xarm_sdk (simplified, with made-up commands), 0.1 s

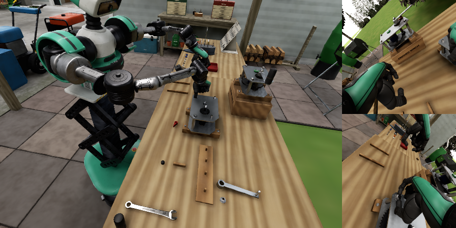R 543 95 961, 0 0 -100, 8 100 0, 4, tips 14 33 108, 21 59 107, 6 44 71, -10 41 63, -21 40 57. L 501 300 1023, 0 0 -100, -97 -26 0, 16, tips 17 -25 106, 17 -68 107, 6 -43 74, -10 -40 66, -21 -39 60. Base. Camera 662 -687 1447, -24 74 -62, 93 35 5
right.set_servo_cartesian([542.6, 95.0, 960.8, -180.0, 0.0, 175.2])
right.set_gripper_position(33)
right.move_thumb(14.4, 32.8, 107.7)
right.move_index(21.1, 58.8, 107.5)
right.move_middle(6.5, 44.2, 71.3)
right.move_ring(-10.1, 41.2, 63.4)
right.move_little(-21.0, 39.8, 57.3)
left.set_servo_cartesian([500.7, 299.6, 1022.9, -180.0, -0.1, -75.0])
left.set_gripper_position(141)
left.move_thumb(17.3, -24.9, 106.4)
left.move_index(17.1, -68.4, 107.4)
left.move_middle(6.4, -43.3, 74.1)
left.move_ring(-9.9, -40.2, 66.1)
left.move_little(-21.3, -38.9, 59.7)
base.move(0.0, 0.0, 0.0)

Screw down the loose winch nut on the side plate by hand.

right.set_servo_cartesian([542.0, 96.1, 960.9, -180.0, 0.0, 175.1])
right.set_gripper_position(0)
right.move_thumb(20.4, 36.8, 104.7)
right.move_index(19.1, 56.8, 106.4)
right.move_middle(6.5, 44.2, 70.5)
right.move_ring(-10.1, 41.2, 62.6)
right.move_little(-21.4, 39.8, 57.4)
left.set_servo_cartesian([500.5, 300.0, 1023.0, -180.0, -0.2, -75.0])
left.set_gripper_position(142)
left.move_thumb(17.4, -24.8, 106.4)
left.move_index(17.1, -68.3, 107.5)
left.move_middle(5.8, -43.5, 74.4)
left.move_ring(-10.0, -40.2, 66.1)
left.move_little(-21.2, -39.0, 59.7)
base.move(0.1, 0.0, 0.0)
